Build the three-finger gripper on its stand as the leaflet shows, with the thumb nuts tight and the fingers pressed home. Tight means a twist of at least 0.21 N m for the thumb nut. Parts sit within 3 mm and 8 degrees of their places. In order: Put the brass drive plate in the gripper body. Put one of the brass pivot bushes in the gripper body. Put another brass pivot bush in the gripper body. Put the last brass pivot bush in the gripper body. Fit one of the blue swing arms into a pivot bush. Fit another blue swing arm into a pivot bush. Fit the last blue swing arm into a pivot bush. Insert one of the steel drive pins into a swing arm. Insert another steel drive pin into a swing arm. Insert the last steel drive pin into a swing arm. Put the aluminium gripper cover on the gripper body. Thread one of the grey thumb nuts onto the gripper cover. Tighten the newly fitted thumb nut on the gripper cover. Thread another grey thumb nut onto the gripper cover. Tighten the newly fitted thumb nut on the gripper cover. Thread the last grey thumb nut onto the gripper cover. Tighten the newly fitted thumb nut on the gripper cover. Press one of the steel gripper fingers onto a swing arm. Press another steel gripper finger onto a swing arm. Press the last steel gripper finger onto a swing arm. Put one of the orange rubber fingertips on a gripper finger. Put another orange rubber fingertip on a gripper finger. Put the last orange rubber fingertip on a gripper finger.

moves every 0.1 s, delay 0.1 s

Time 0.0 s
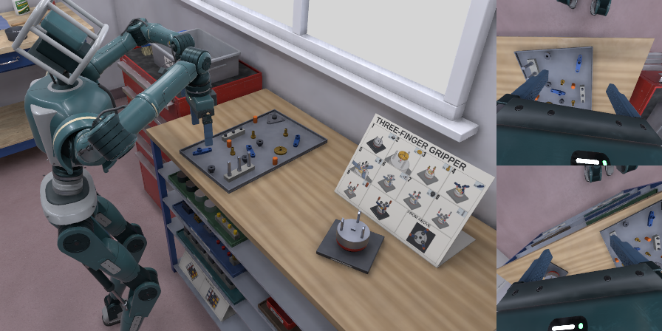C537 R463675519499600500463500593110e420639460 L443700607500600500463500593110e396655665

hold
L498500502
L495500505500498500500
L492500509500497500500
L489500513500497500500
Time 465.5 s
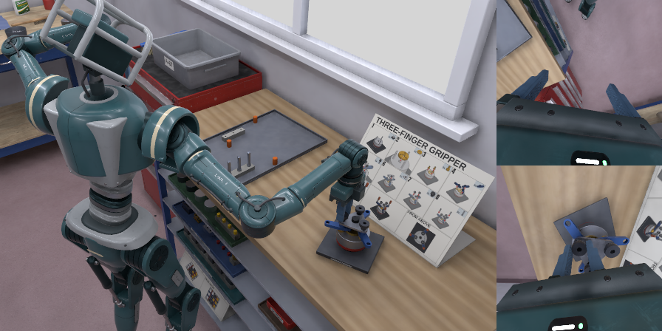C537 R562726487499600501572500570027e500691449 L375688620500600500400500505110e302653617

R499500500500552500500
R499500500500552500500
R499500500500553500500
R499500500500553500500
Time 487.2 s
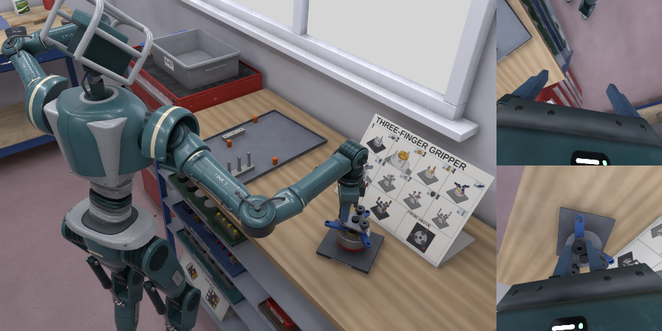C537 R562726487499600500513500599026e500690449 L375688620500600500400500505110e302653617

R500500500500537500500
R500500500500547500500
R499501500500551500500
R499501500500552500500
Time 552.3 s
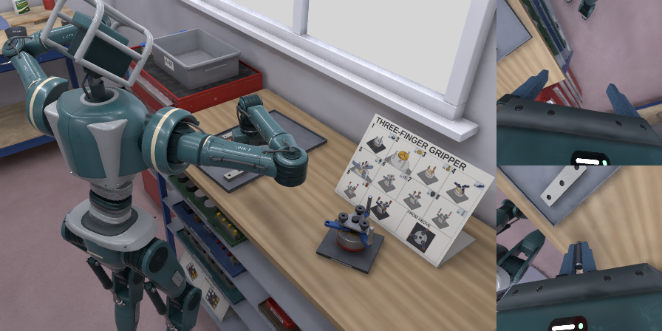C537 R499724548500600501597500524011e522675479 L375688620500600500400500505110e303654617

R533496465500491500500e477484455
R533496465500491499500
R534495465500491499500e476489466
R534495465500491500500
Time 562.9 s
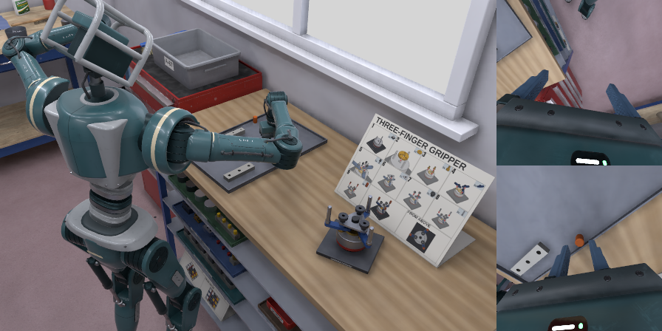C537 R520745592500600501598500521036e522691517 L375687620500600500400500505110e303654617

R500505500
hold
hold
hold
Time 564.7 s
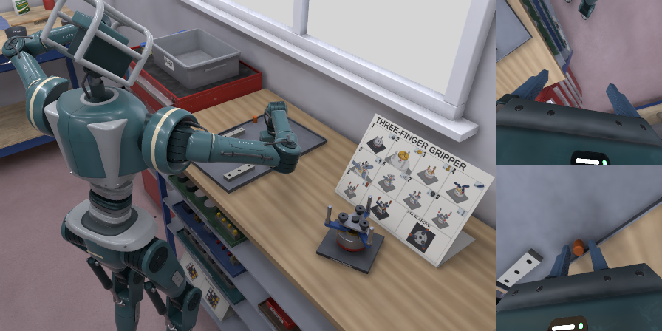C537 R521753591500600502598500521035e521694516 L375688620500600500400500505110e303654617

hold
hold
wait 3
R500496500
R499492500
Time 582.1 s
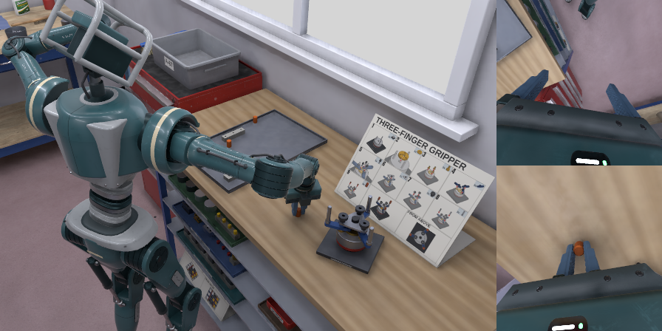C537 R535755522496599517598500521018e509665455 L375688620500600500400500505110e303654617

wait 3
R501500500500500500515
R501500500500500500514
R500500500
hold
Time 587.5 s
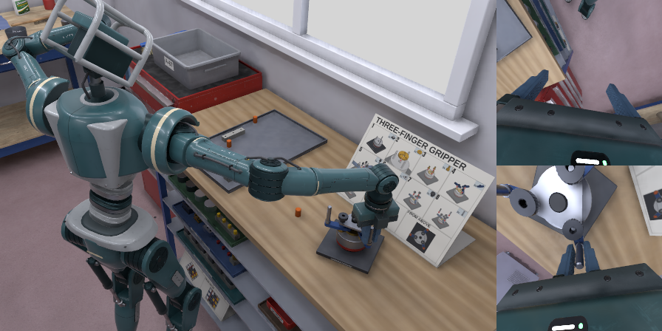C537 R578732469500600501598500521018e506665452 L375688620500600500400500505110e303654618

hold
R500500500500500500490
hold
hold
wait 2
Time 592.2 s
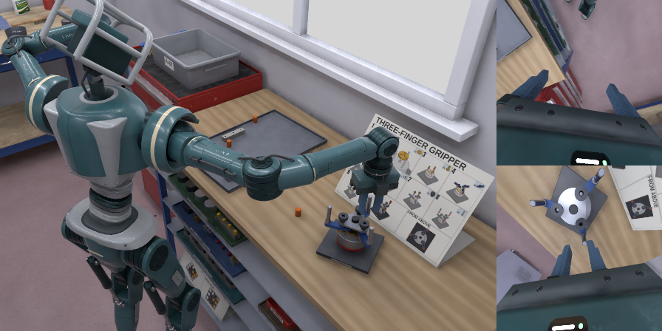C537 R573707475500600501598500521030e503661449 L375688620500600500400500505110e302653617

R471502536
R470503537
R469504536
R469503537e502503501
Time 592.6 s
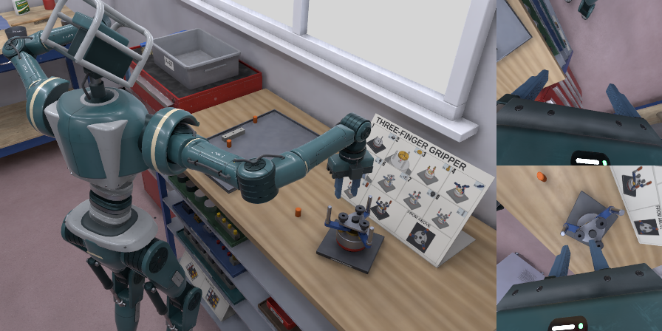C537 R560707491501600501598499521036e500660446 L375687620500600500400500505110e303654618

R469502538
R470505537
R471509535
R473516532
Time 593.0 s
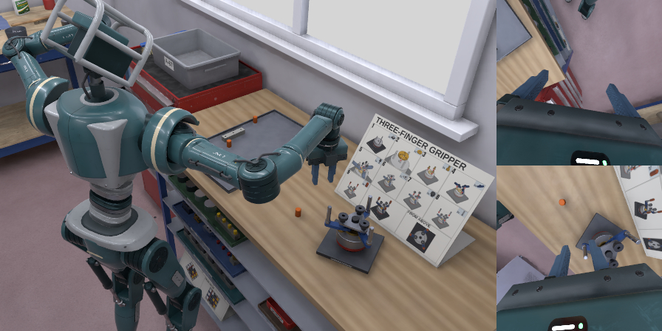C537 R547709507501600501598499521036e501661447 L375688620500600500400500505110e303654618

R476524528
R482533522
R488540516
R493544510
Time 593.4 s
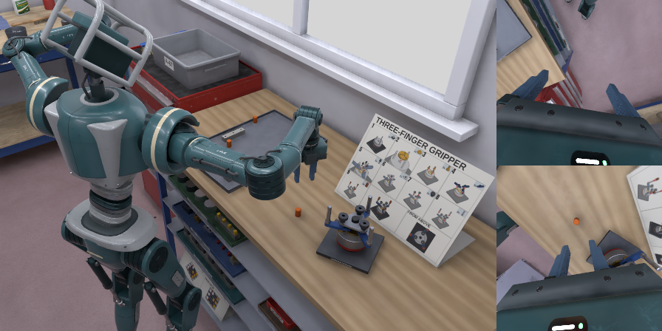C537 R537719520500600501598499521036e505662451 L375688620500600500400500505110e303654618

R497545505
R499543501
R500539499
R500531499
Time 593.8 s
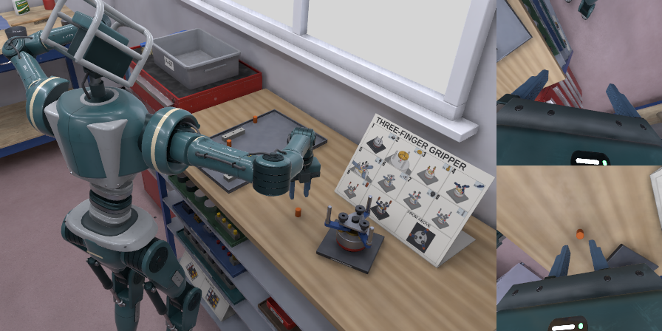C537 R535739522500600501598500521036e509663455 L375688620500600500400500505110e303654618

R500524500500501500500
R500516500
R500509500
R500504500
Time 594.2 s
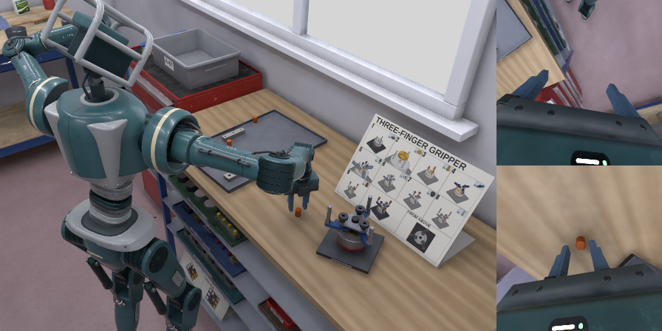C537 R535750522500600501598500520036e511665458 L375688620500600500400500505110e303654617

hold
hold
R501500500500500500492
R501501500
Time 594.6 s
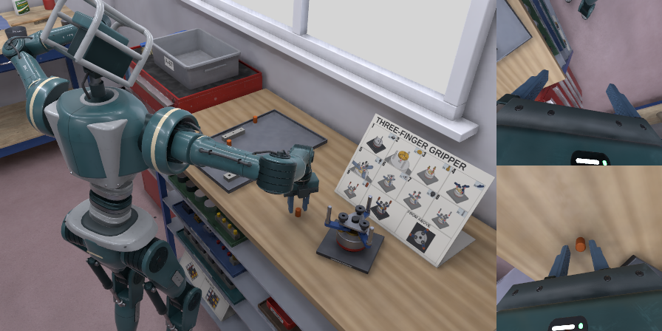C537 R535751522500600501598500520036e511665459 L375688620500600500400500505110e303654618

R501503501
R501504501
R501505501
R501505500
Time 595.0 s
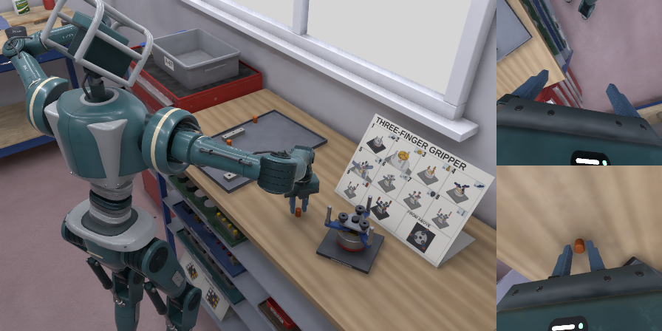C537 R535753523500600501598500520028e512666459 L375688620500600500400500505110e303654618

R501506500
R500506500
R500505500
R500504500
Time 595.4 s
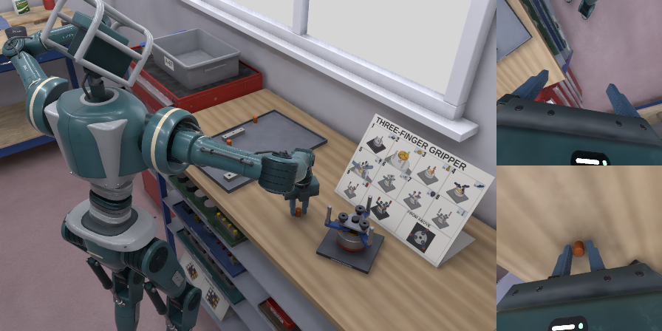C537 R535755523500600501598500520028e512666460 L375688620500600500400500505110e303654618

R501503500
R501502500
R500501500
R500501499
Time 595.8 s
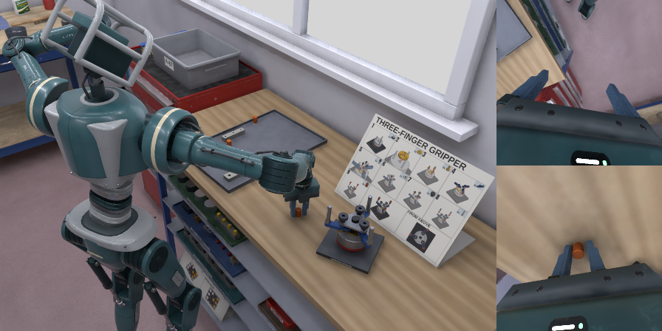C537 R536756523500600501598500520028e513667461 L375688620500600500400500505110e303654618

R500501499
R500502500
hold
R499502500
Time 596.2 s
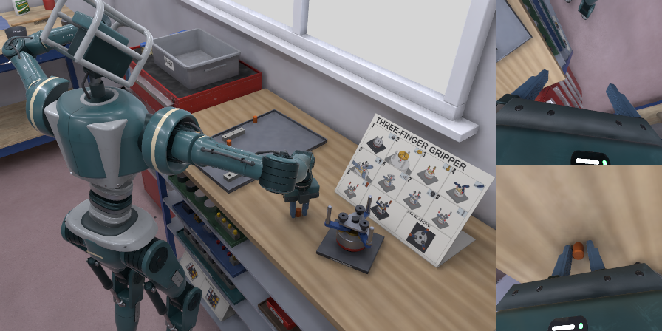C537 R536757522500600501598500520028e513667461 L375688620500600500400500505110e303654618

hold
R500500500
hold
R500500500
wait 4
R499500500
R499500500500500500486
R499500500
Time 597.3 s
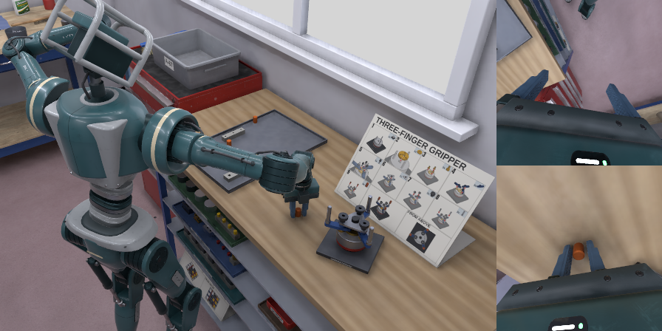C537 R535757522500600501598500520028e513667461 L375688620500600500400500505110e303654618

hold
hold
hold
hold
R500496500
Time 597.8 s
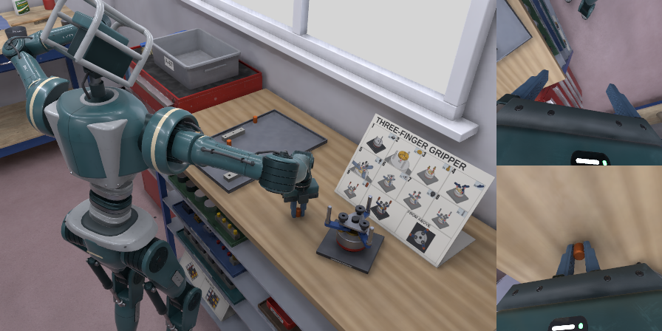C537 R535757522500600501598500520018e513667461 L375688620500600500400500505110e303654618

R500491499
R500484499
R500477500
R501469500
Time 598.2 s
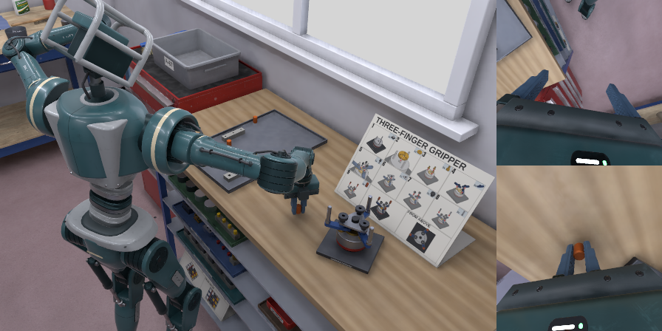C537 R535752522500600501598500520018e512665459 L375688620500600500400500505110e303654618

R501462500
R500455501
R500451501
R500451501
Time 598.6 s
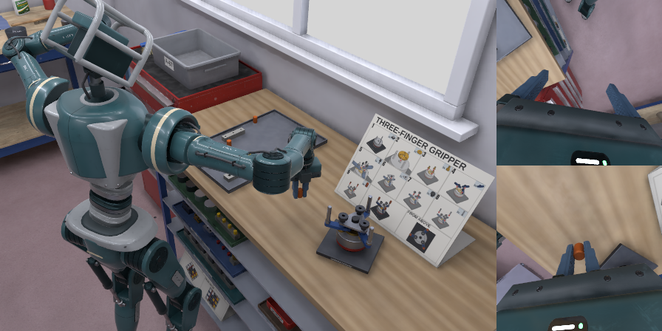C537 R535734522500600501598500520018e508662455 L375688620500600500400500505110e303654618

R501452499e496502495
R507454494
R514459486
R522473475
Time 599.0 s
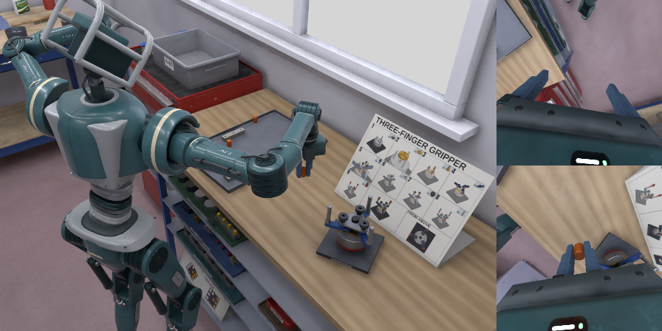C537 R538713520500600501598500521018e506662452 L375688620500600500400500505110e303654618

R528486467
R530495463
R530500462
R530501462e494500494
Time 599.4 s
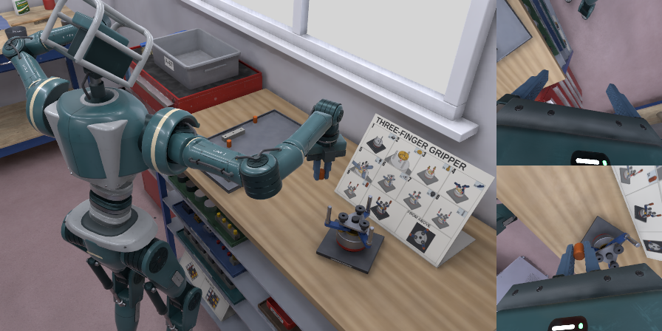C537 R549707506499600502598500520018e502659449 L375688620500600500400500505110e303654617

R530500463
R530501463
R530502462
R530502463
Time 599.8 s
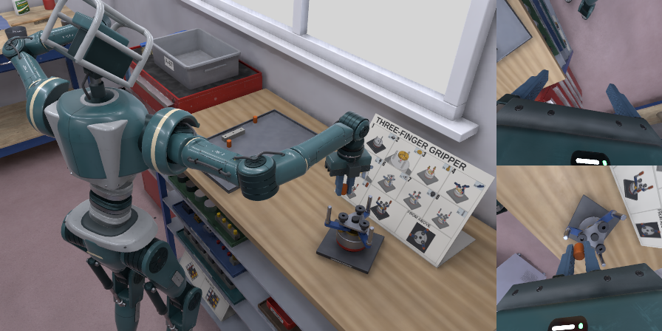C537 R561707491499600502598500520018e500659447 L375688620500600500400500505110e303654617

R531503464
R528506466
R524510471
R515516482
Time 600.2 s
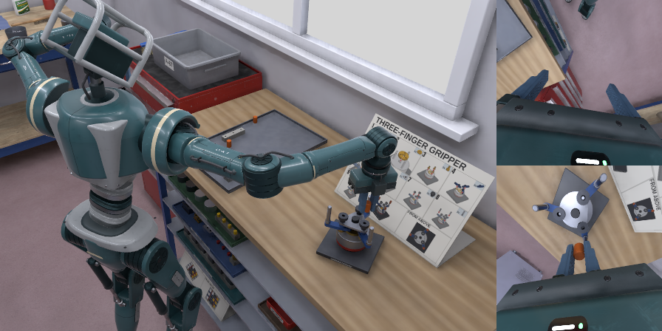C537 R575709473499600502598500520018e503660450 L375688620500600500400500505110e303654617

R507520493
R503516498
R501510500
R500505500
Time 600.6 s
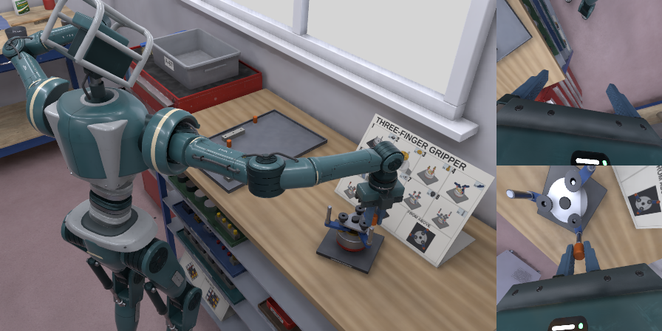C537 R578716469500600501598500520018e505661452 L375688620500600500400500505110e303654617

hold
hold
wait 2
R500501500e500504499
R500503499
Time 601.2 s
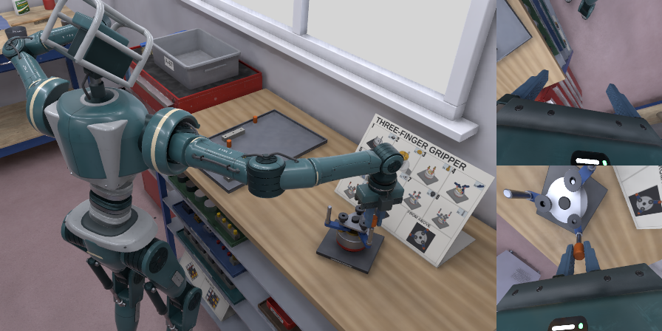C537 R578717469500600501598500520018e505662452 L375688620500600500400500505110e303654618

hold
R500502500
hold
R500501500
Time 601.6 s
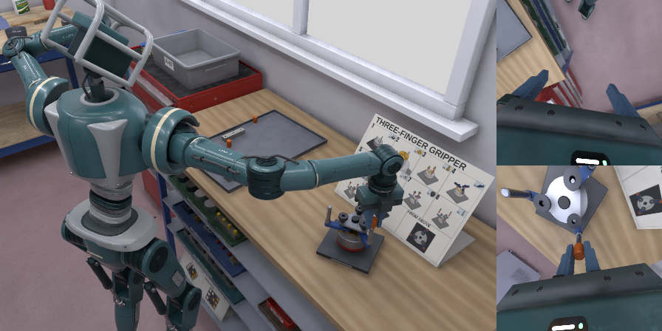C537 R578718469500600501598500520018e505663451 L375688620500600500400500505110e303654618

hold
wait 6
R499501500
hold
hold
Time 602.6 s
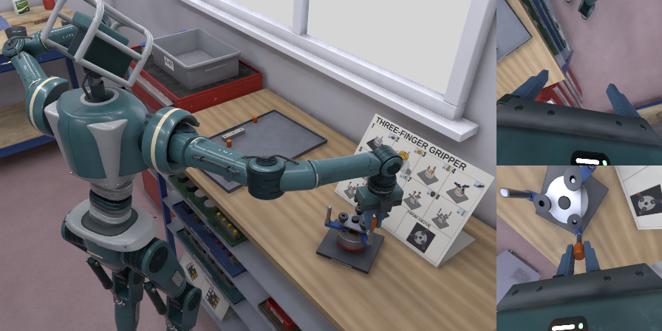C537 R578719469500600501598500520018e505663451 L375688620500600500400500505110e303654618

R500500499
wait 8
R500501500
hold
R500501500
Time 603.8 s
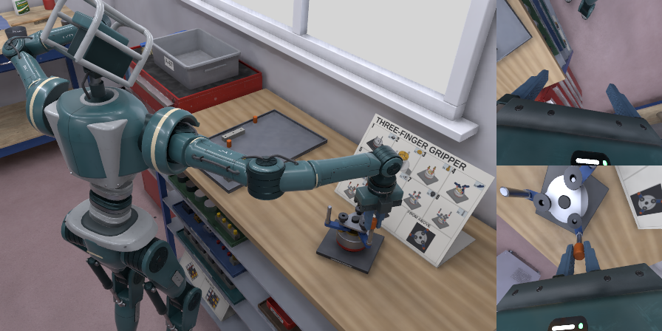C537 R578719469500600501598500520018e505663451 L375688620500600500400500505110e303654618

hold
hold
R500501500
hold
hold
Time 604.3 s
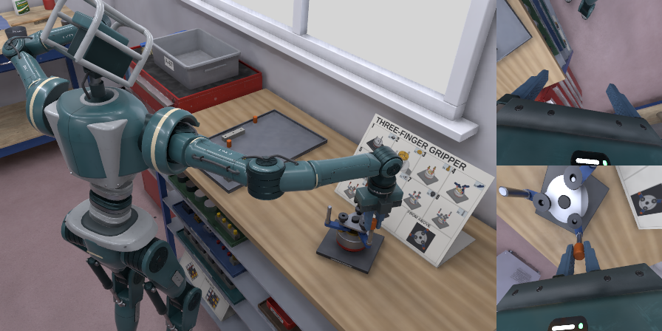C537 R578719469500600501598500520018e505663451 L375688620500600500400500505110e303654618

hold
R500501500
hold
R500501500
R500501500
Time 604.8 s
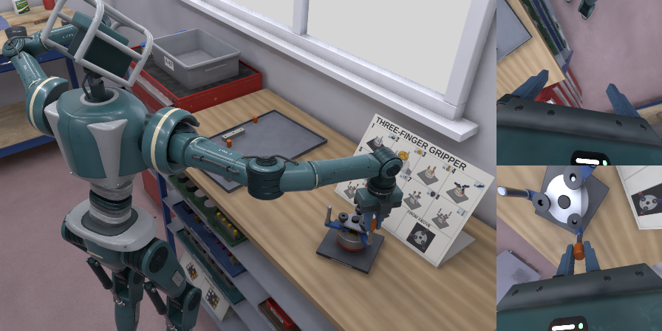C537 R578720469500600501598500520018e505663451 L375688620500600500400500505110e303654618

R500501500
R500502500
hold
R500500500
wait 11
R501501500
hold
R500501500
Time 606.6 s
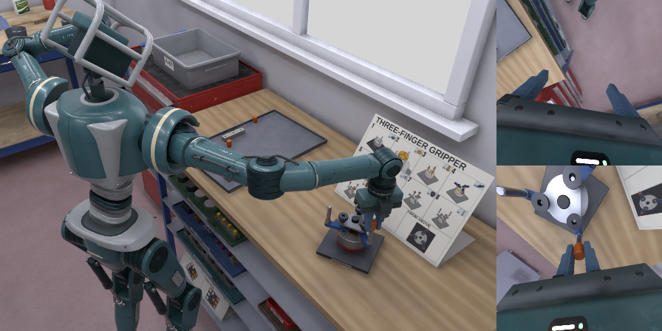C537 R578720469500600501598500520018e505663451 L375688620500600500400500505110e303654618

hold
R500501500
R500501500
R500501500
R500501500
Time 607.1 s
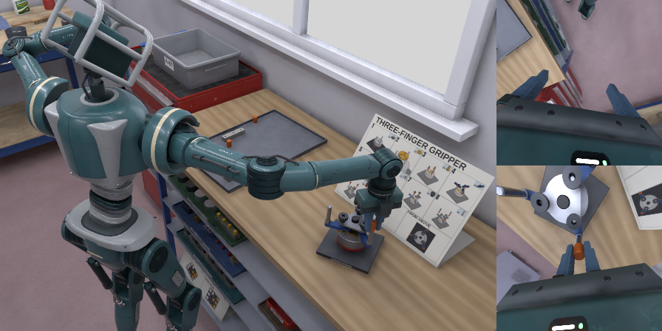C537 R578720469500600501598500520018e505663451 L375688620500600500400500505110e303654618

R500501500
R500501500
R500502500
hold
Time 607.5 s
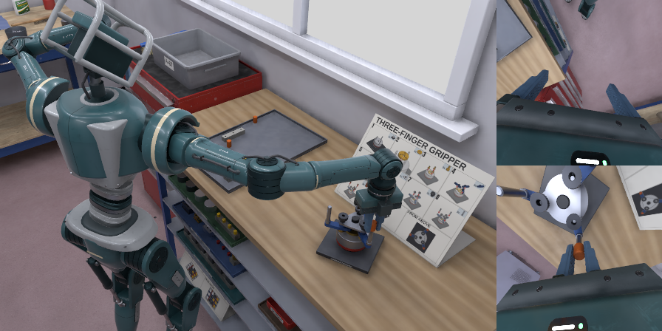C537 R578721469500600501598500520018e505663451 L375688620500600500400500505110e303654618

R500501500
R500501500
R500501500
R500501500
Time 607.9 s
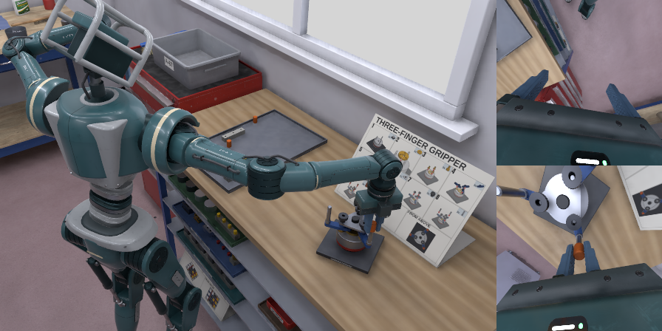C537 R578722469500600501598500520018e505663451 L375688620500600500400500505110e303654618

R500501500
R500501500
R500502500
hold
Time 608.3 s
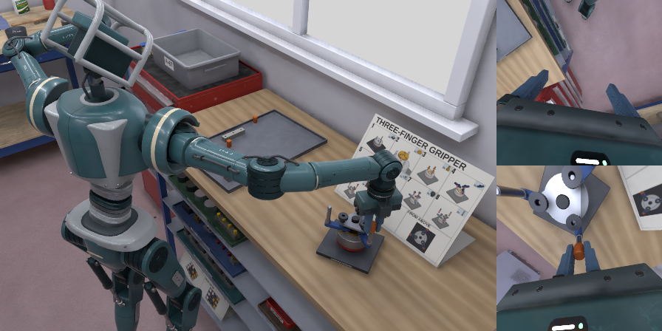C537 R578722469500600501598500520018e505663451 L375688620500600500400500505110e303654618

hold
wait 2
R500501500
R500502500
R500503501
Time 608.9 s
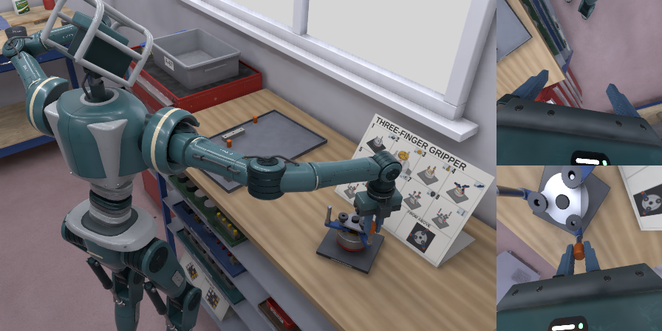C537 R578723469500600501598500520018e505663451 L375688620500600500400500505110e303654618

hold
R500502500
R500503499
hold
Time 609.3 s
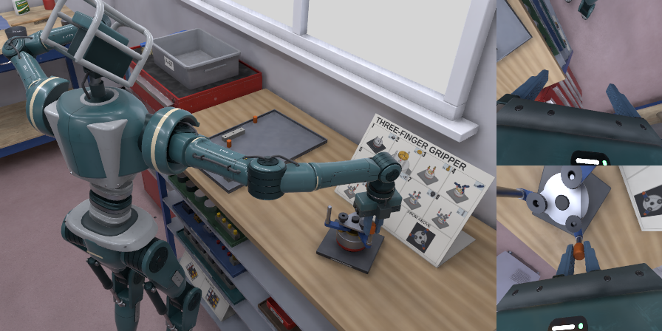C537 R578724469500600501598500520018e505663451 L375688620500600500400500505110e303654618

R500501500
R500501500
R500501500
R500501500
